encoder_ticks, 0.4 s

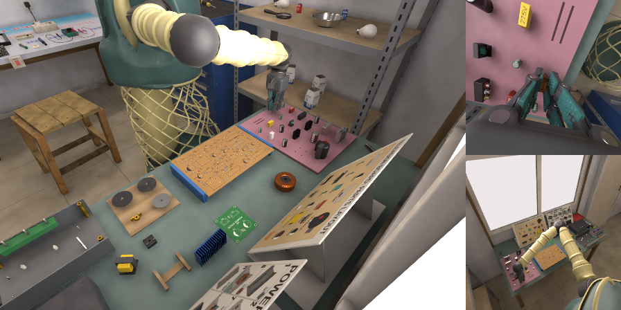R joints 106 51 60 125 88 70 14, 594 -192 35, 0 0 -100, -84 54 0, 12. Torso joints 578. Base. Camera 644 -1177 629, -18 71 -68, 97 24 0
3254,2629,2728,3466,3051,2841,2206,12,578,0,0,2048

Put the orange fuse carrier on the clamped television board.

3268,2655,2748,3480,3069,2869,2193,8,583,0,0,2048
